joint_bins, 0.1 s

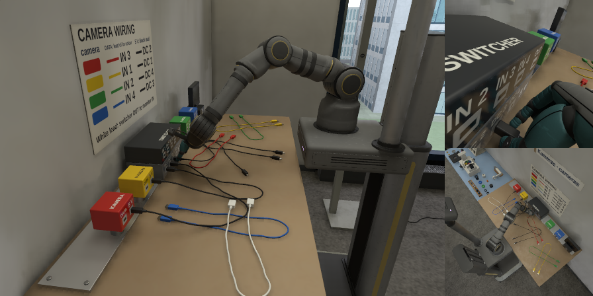R joints -16 62 18 76 103 -65 -11, 593 123 35, 48 -1 -88, 7 -100 5, 7, tips 13 25 104, 13 51 106, 5 38 53. Torso joints 591. Base. Camera 316 1045 495, 12 -90 -41, -99 -14 1

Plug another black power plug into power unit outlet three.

128 128 128 128 128 128 128 45 128 129 129 128 127 129 128 127 131 128 128 128 128
